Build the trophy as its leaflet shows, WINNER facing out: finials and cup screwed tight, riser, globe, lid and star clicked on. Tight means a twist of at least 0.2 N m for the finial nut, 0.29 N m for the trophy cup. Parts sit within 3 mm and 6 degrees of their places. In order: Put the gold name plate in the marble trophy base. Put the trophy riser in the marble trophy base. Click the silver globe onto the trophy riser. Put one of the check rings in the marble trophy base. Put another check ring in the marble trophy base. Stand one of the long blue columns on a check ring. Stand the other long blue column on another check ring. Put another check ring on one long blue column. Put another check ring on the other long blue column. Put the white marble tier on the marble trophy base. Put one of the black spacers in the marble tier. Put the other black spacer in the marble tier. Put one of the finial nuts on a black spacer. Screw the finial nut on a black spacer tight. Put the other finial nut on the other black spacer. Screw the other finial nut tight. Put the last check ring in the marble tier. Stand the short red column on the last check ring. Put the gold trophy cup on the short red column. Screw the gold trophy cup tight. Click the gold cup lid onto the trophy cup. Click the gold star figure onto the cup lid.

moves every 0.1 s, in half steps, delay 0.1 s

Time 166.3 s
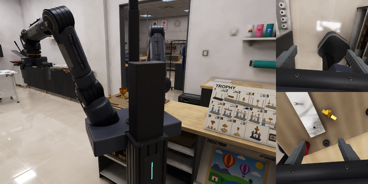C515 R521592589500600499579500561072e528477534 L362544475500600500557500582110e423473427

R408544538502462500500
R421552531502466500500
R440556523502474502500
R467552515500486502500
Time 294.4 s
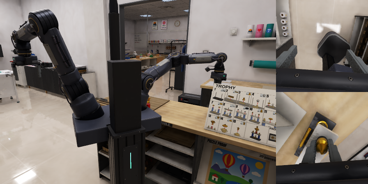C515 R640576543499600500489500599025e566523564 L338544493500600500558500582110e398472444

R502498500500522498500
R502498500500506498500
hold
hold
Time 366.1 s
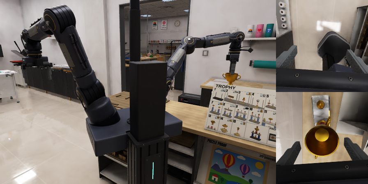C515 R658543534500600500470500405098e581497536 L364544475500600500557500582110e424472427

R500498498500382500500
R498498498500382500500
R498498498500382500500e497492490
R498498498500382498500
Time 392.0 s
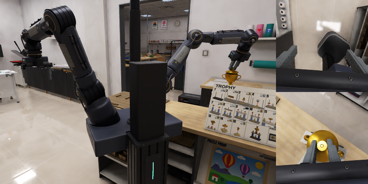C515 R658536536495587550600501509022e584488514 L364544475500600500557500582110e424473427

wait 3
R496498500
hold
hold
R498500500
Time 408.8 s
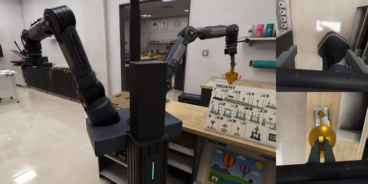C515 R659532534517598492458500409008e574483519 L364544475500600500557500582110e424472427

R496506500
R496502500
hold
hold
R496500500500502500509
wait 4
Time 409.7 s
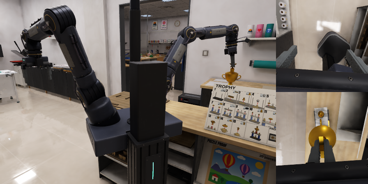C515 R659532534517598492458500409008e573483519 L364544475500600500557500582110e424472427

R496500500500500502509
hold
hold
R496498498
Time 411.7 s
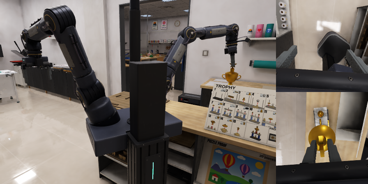C515 R659530534516598492458500409024e574483520 L364544475500600500557500582110e424472427

R473416491
R445426485500500498540
R414458474500500500540
R393488466500500500540
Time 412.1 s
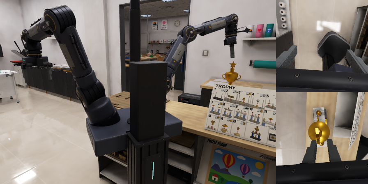C515 R651514532517598492458500409024e566477514 L364544475500600500557500582110e424472427

R389498462500500500540
R395500462
R401498465
R420498473e442490432
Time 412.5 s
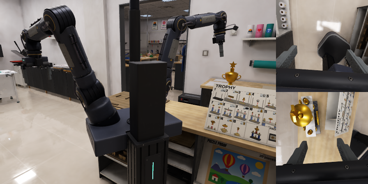C515 R631514525518598492458501409070e551469497 L364544475500600500557500582110e424472427

R442500481
R465502489
R486500495
hold
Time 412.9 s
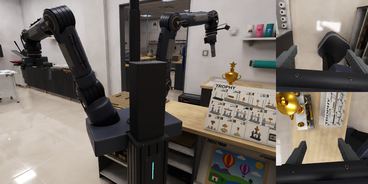C515 R618514520518598492458500409070e542468486 L363544475500600500557500582110e424472427

hold
hold
R500500500
hold
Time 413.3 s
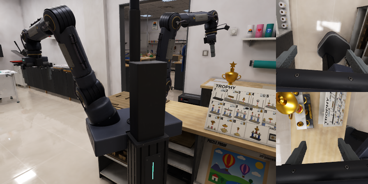C515 R618514520517598492457500409070e541468485 L364544475500600500557500582110e424472427

R500502500
hold
R500500500
hold
hold
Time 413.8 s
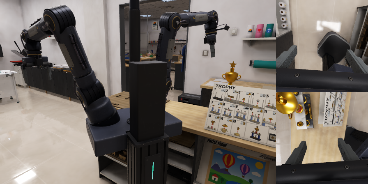C515 R618514520517598492457500409070e541468485 L364544475500600500557500582110e424472427

hold
hold
hold
hold
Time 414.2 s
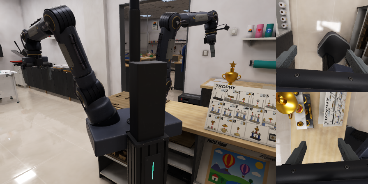C515 R618514520517598492458500409070e541468485 L364544475500600500557500582110e424472427

hold
hold
hold
hold
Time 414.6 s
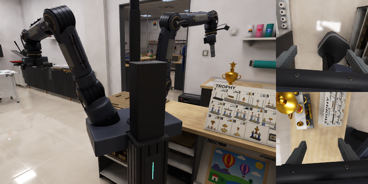C515 R618514520517598492458500409070e541468485 L364544475500600500557500582110e424472427

done
